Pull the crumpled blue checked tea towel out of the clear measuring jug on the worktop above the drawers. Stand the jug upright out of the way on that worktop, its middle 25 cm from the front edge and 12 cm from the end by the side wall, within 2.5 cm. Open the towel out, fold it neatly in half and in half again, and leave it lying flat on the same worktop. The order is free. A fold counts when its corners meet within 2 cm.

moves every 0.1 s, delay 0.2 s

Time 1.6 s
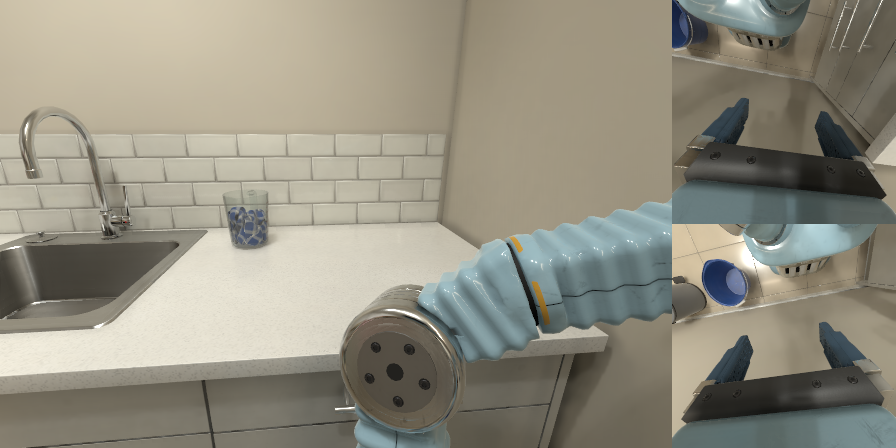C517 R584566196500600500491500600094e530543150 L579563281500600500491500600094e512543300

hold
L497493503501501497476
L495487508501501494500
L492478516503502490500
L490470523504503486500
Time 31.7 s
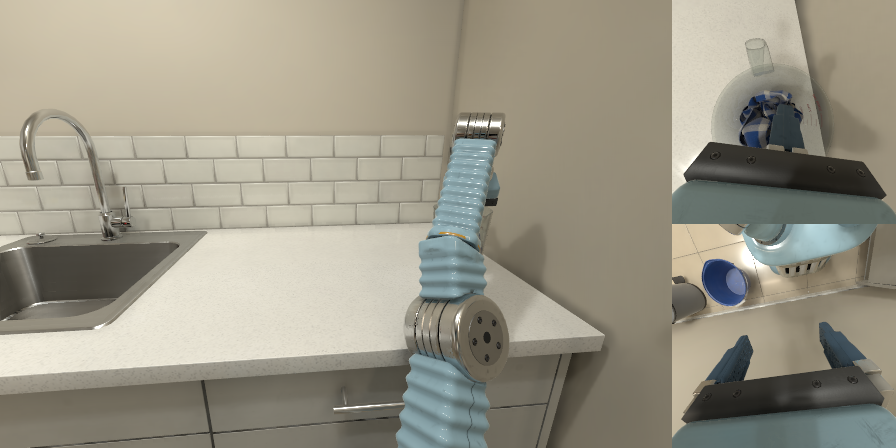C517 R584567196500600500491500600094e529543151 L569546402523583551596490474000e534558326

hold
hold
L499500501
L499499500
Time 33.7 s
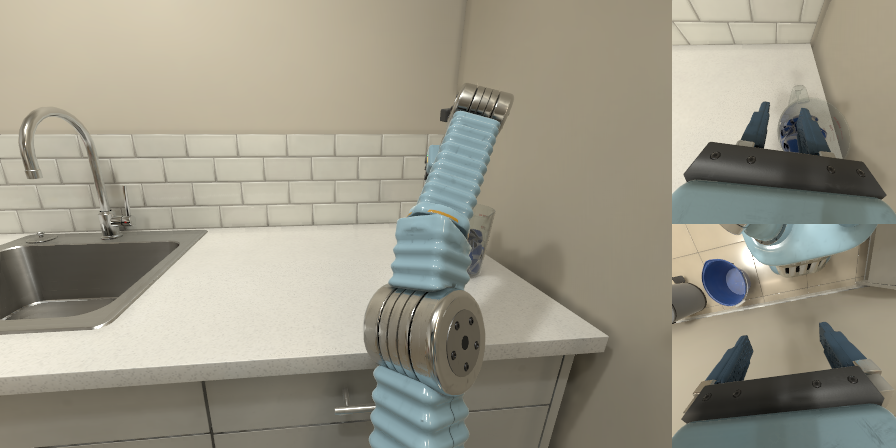C517 R585567195500600500491500600094e530543150 L554528403508564576599506484040e520547311

hold
hold
L499502500499499500500
L498507500498499500500
L498515501496500501500
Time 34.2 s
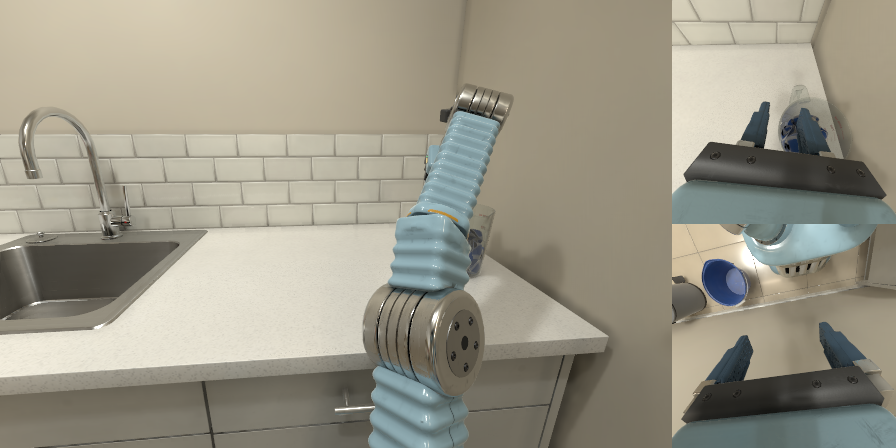C517 R585567195500600500491500600094e530543150 L554528403508564576599506484040e519547310

L497519501495500501460
L498520501494500502500
L497517501495500501500
L498511501497500501500
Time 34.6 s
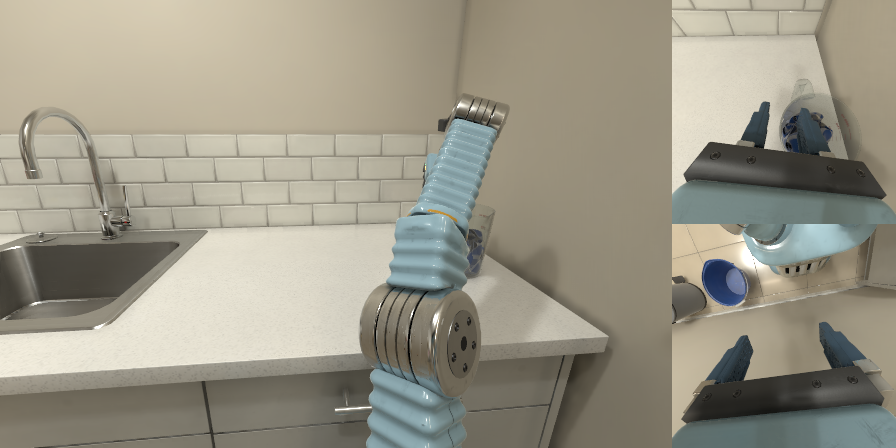C517 R585567195500600500491500600094e530543150 L553535404507569572599506485028e518546309

L498505499
hold
hold
hold
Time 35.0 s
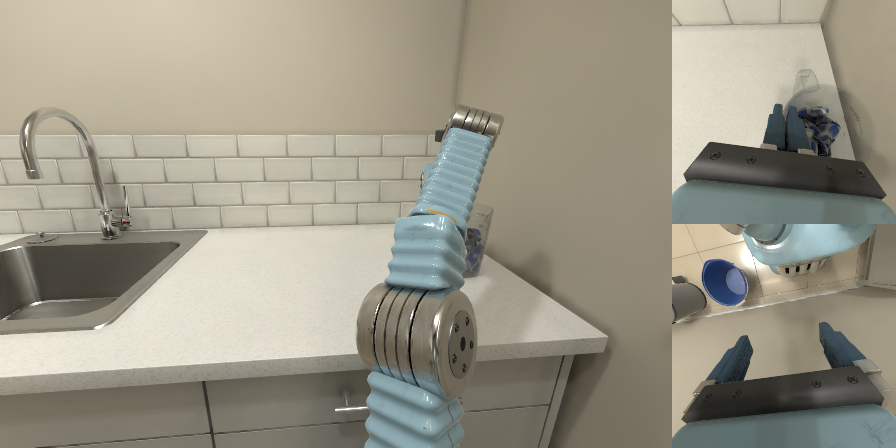C517 R585567196500600500491500600094e530543150 L553538404506570571599507485007e517546308

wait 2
L500502500
L499499498
L496495490498500500500
L491492480498499500500
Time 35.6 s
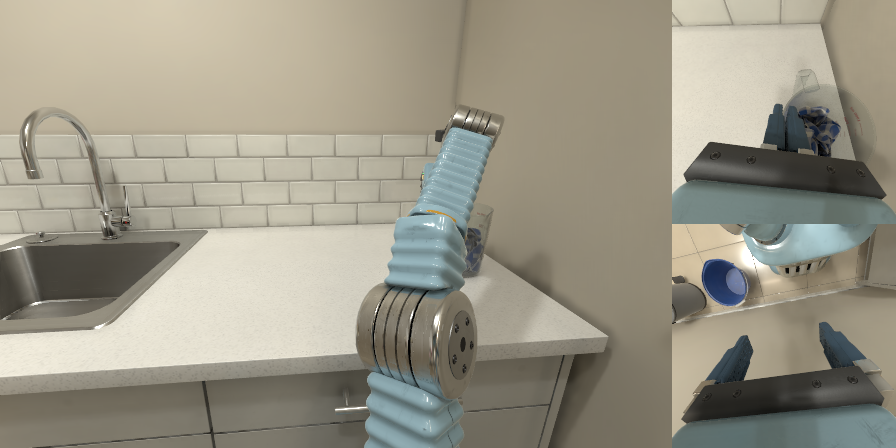C517 R585567195500600500491500600094e530543150 L553538404506571570599507485007e517546309

L486491469499498500500
L482493461500497500500
L480496456500497500500
L481498457500497500500
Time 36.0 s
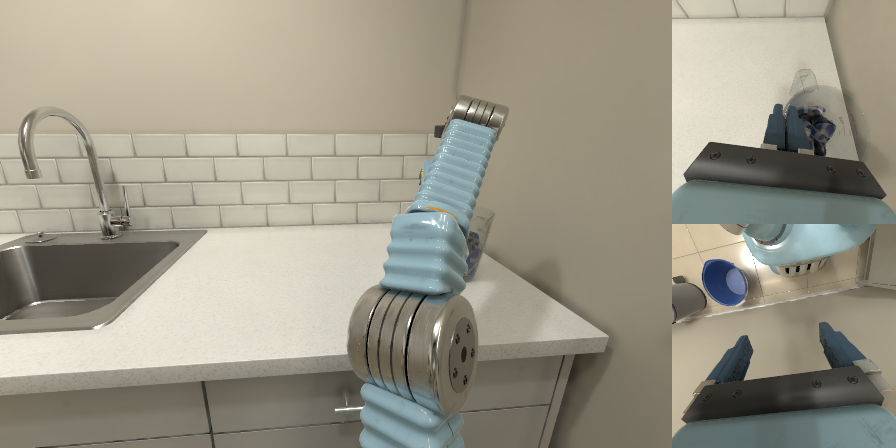C517 R585567195500600500491500600094e530543150 L548536393504572570599507487007e513543298

L484501462
L486503469499498500500
L491505481
L495506490499499500529
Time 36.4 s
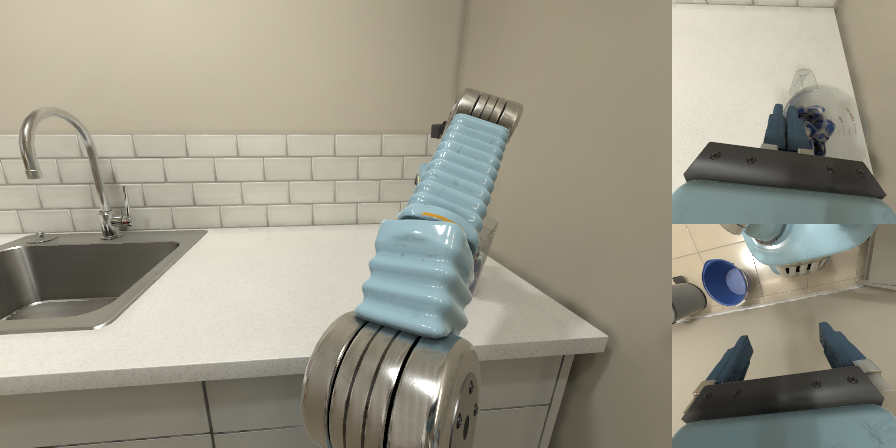C517 R585567196500600500491500600094e530543150 L542537379502571570599507490007e505540282

L498505497
L499503499
hold
L499497499
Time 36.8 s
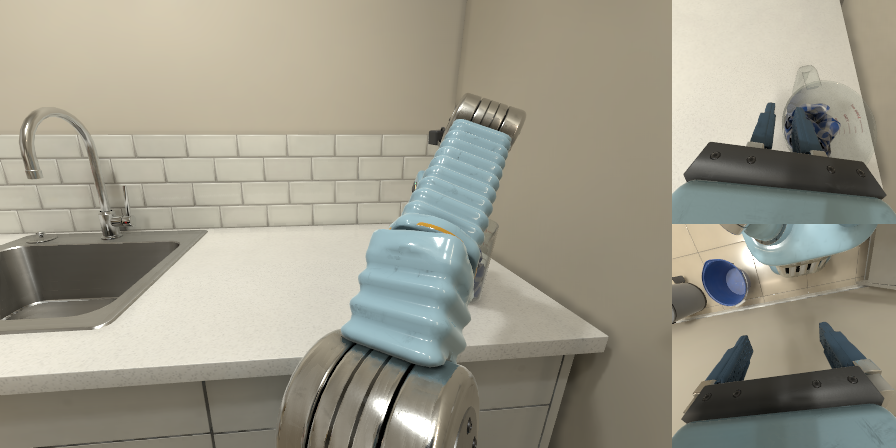C517 R585567195500600500491500600094e530543150 L541539376502572569599506491036e503540279

L499492498
L500487497
L501480495
L504475493499502499526
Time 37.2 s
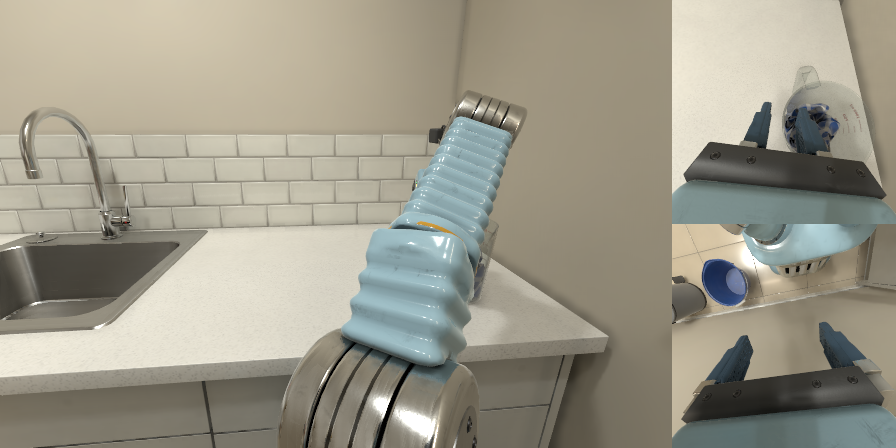C517 R585567195500600500491500600094e530543150 L541537375502572569599507491036e504540280

L511477492496504496500
L518484492494507494500
L524491492492509492500
L526494492491510492500
